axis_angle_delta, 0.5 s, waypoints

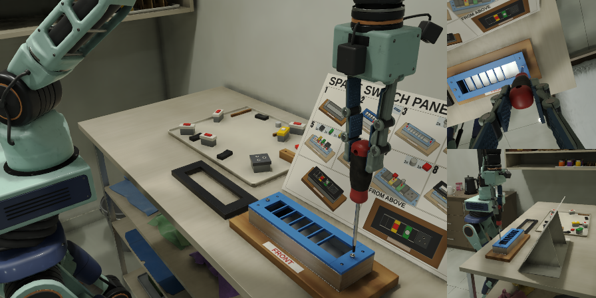R 395 -522 263, 1 0 -100, -8 -100 0, 31. Base. Camera -73 -866 545, 49 76 -44, 82 -56 -6

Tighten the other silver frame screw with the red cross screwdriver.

position: -0.3 0.1 0.1; rotation: -0.01 0.00 1.00 66.4; gripper: 2.2
base: 0.0 0.0 0.0
